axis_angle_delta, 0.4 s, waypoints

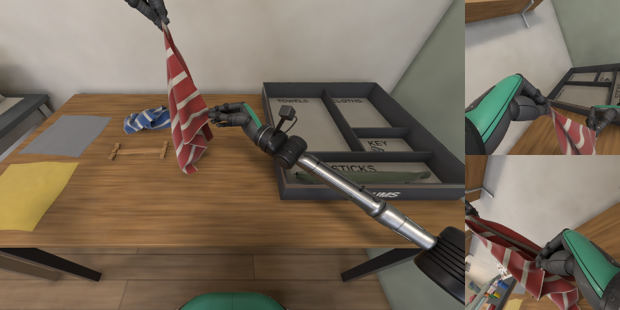R 535 50 239, 9 100 -2, 99 -9 10, 0, tips 14 44 125, 20 53 126, 3 49 126, -13 47 122, -28 49 110. L 572 143 441, 14 -49 -86, -67 59 -45, 0, tips 14 -40 126, 23 -49 125, 4 -50 127, -13 -46 122, -28 -49 109. Base. Head 0 43. Camera 120 0 535, 67 0 -74, 0 -100 0

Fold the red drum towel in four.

right position: 0.5 -3.0 2.0; rotation: -0.23 -0.48 -0.85 12.6; gripper: 0.0; thumb: 0.4 2.6 -1.1; index: 0.0 -1.5 -0.6; middle: 0.2 -0.8 -0.4; ring: 0.0 0.0 0.0; little: 0.1 0.1 0.0
left position: 0.1 0.4 0.0; rotation: 0.12 0.03 0.99 6.4; gripper: 0.0; thumb: 0.4 -2.7 -1.1; index: -0.3 1.4 -0.6; middle: 0.1 0.8 -0.5; ring: 0.0 -0.1 0.0; little: 0.0 0.0 0.0
base: 0.0 0.0 0.0
